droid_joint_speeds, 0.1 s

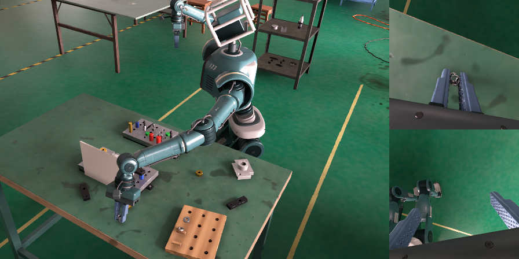R joints 42 101 -8 118 -64 115 -151, 269 -419 266, 0 0 -100, 0 -100 0, 110. L joints 85 63 -95 43 -98 68 46, 511 679 25, 15 29 -95, 89 -46 0, 15. Torso joints 327. Base. Camera 375 1558 1003, -10 -82 -56, -99 9 5

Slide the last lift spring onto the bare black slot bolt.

[-0.02, -0.01, 0.02, 0.00, 0.00, 0.00, 0.00, 0.00, 0.47, 0.20, 0.08, 0.45, -0.17, 0.44, -0.25, 1.00, 0.000, 0.000, 0.000, 0.00]
